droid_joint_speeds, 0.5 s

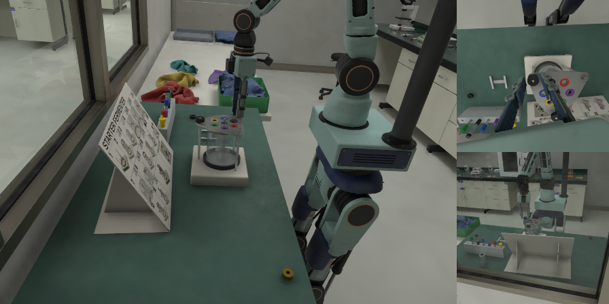R joints 10 9 -10 132 2 39 144, 348 -113 206, 0 0 -100, -23 97 0, 37. Torso joints 458. Base. Camera 451 933 642, -7 -86 -50, -100 4 8

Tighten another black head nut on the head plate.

[0.19, 0.01, 0.20, -0.01, -0.05, 0.00, -1.84, 0.73, 0.000, 0.000, 0.000, 0.000]
